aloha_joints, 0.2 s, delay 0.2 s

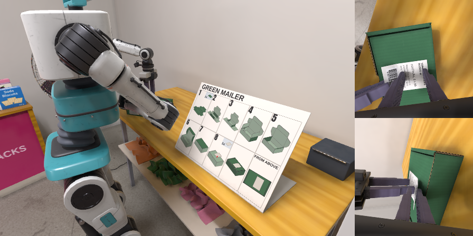R joints 42 -4 -102 92 -25 -56 -7, 359 279 871, 62 71 -34, -27 -22 -94, 12. L joints 85 68 -101 110 82 -76 -7, 407 336 865, 0 1 -100, 78 63 1, 46. Torso joints 394. Base. Camera 9 -764 1264, 42 80 -42, 88 -48 -3
[1.476, 1.185, -1.770, 1.927, 1.429, -1.319, -0.127, 0.36, 0.741, -0.077, -1.773, 1.612, -0.443, -0.971, -0.127, 0.09, 0.394, 0.000, 0.000, 0.000]

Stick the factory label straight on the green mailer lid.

[1.471, 1.182, -1.773, 1.917, 1.433, -1.313, -0.135, 0.36, 0.737, -0.026, -1.779, 1.713, -0.445, -1.021, -0.148, 0.16, 0.394, 0.000, 0.000, 0.000]
